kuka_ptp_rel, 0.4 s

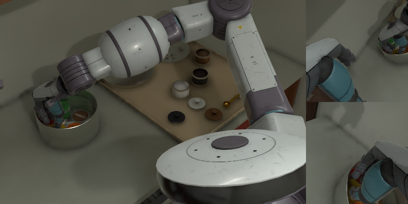R joints -24 132 60 111 69 -64 77, 793 -206 89, 0 0 -100, 99 -15 0, 20, tips 21 38 153, 30 79 154, 5 78 154. L joints 117 24 -46 92 71 -94 12, 806 6 264, 0 1 -100, -71 70 0, 119, tips 21 14 152, 30 -130 154, 6 -130 154. Torso joints 284. Base. Camera 23 497 1047, 38 -64 -66, -86 -51 0

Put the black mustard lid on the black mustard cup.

R: PTP_REL {A1 0.34, A2 -0.31, A3 0.81, A4 0.02, A5 0.72, A6 -0.77, A7 -0.74}
R: GRIP(25.9)
R: SET_thumb({thumb_x 0.0, thumb_y -3.2, thumb_z 0.0})
R: SET_index({index_x 0.0, index_y 2.6, index_z 0.0})
R: SET_middle({middle_x 0.0, middle_y 3.1, middle_z 0.0})
L: PTP_REL {A1 0.05, A2 0.00, A3 0.02, A4 0.06, A5 0.01, A6 -0.04, A7 0.05}
